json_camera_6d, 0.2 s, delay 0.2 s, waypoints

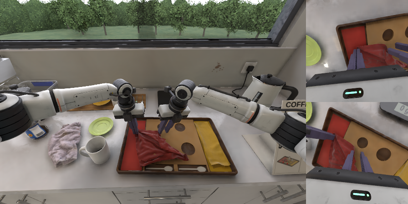R 52 140 596, -24 71 66, 92 -4 38, 27. L -89 148 614, 10 77 63, 99 -6 -9, 2. Base. Head -3 39. Camera 532, 0 -78 -63
{"right": {"position": [0.052, 0.140, 0.596], "rotation": [-0.296, -0.706, 0.643, 0.924, -0.041, 0.380], "gripper": 0.027}, "left": {"position": [-0.089, 0.148, 0.614], "rotation": [0.037, -0.634, 0.772, 0.994, -0.055, -0.094], "gripper": 0.002}, "base": [0.000, 0.000, 0.000], "head": [-0.053, 0.680]}

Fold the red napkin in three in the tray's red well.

{"right": {"position": [0.058, 0.135, 0.577], "rotation": [-0.305, -0.698, 0.648, 0.922, -0.045, 0.385], "gripper": 0.024}, "left": {"position": [-0.089, 0.149, 0.614], "rotation": [0.040, -0.626, 0.778, 0.963, -0.184, -0.197], "gripper": 0.000}, "base": [0.000, 0.000, 0.000], "head": [-0.064, 0.684]}
